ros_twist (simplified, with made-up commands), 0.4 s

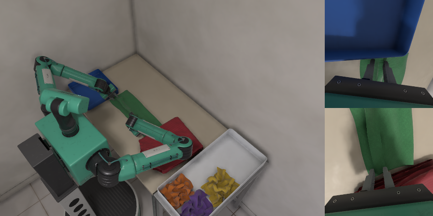R 479 -17 29, 40 -3 -92, 91 -12 40, 22. L 520 370 28, 40 -3 -92, 91 -12 40, 22. Base. Camera -114 -799 1543, 43 44 -79, 72 -69 0

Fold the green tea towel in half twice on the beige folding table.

right_twist: {linear: {x: -0.042, y: 0.004, z: 0.018}, angular: {x: 0.00, y: 0.02, z: -0.01}}
right_gripper: {position: 0.027}
left_twist: {linear: {x: -0.043, y: 0.002, z: 0.019}, angular: {x: 0.01, y: 0.02, z: 0.00}}
left_gripper: {position: 0.024}
cmd_vel: {linear: {x: 0.000, y: 0.000}, angular: {z: 0.000}}
